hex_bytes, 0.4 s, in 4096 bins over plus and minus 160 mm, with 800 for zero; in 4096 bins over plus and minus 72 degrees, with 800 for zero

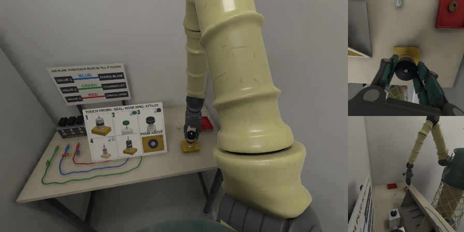R 98 615 576, -1 100 0, 100 1 -6, 48. Base. Head -40 40. Camera 739, 0 64 77, 100 0 0

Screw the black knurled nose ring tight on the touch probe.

80080080E803807D33A80800800800800800
